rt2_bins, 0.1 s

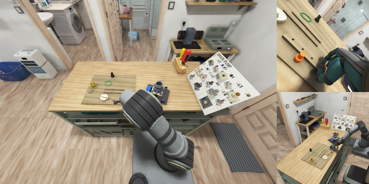R 436 240 17, 5 0 -100, 100 -3 5, 10, tips 15 23 91, 15 55 92, 6 37 62. Base. Head 0 53. Camera 14 160 675, 60 0 -80, 0 -100 0

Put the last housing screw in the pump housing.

0 128 128 128 128 128 128 247 128 129 128 128 127 128 128 128 128 128 128 128 128 128
